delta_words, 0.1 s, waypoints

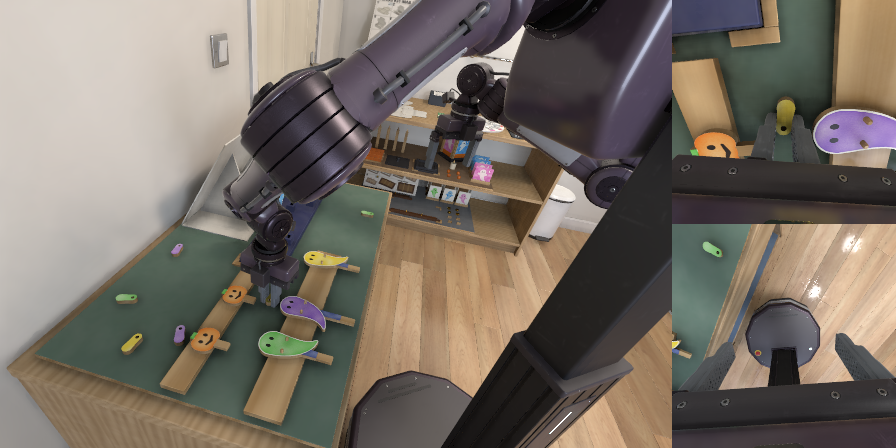R 337 344 826, 0 100 0, 94 0 33, 110. L -81 568 512, 0 100 -1, 91 -1 -41, 16. Base. Camera 1383, 6 57 82, 99 -11 0

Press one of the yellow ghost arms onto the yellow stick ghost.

R right 0 tipaway 0 L up 23 away 1 tipaway 1 close 15 B500500500
